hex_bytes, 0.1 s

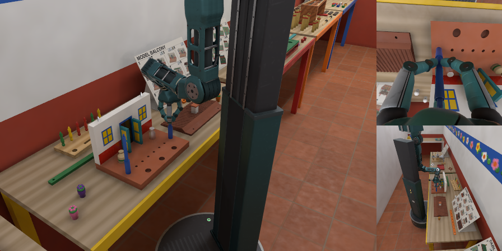R -74 652 1102, -2 100 0, -87 -2 -50, 8, tips 0 -12 151, 10 6 152, -11 6 152. Base. Camera 774, 0 53 85, 100 0 0

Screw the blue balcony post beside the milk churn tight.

8058007FF81580992DFFF800800800800800800800800800800800800
